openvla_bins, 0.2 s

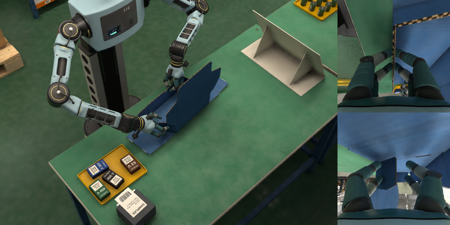R -36 60 2032, 67 7 74, -51 -68 53, 50, tips 19 -33 131, 19 33 131, -19 33 131, -19 -34 131. L 19 -119 2161, -13 81 57, 74 47 -49, 0, tips 19 5 129, 19 -7 130, -19 -7 131, -19 5 131. Base. Camera 2500, -1 -61 -80

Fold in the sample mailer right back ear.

130 122 132 128 126 127 114 128 128 128 128 128 128 128 128 128 128 129 128 128 128 129 128 128 128 0 128 128 128 128 128 128 128 128 128 128 128 128 128 128 128
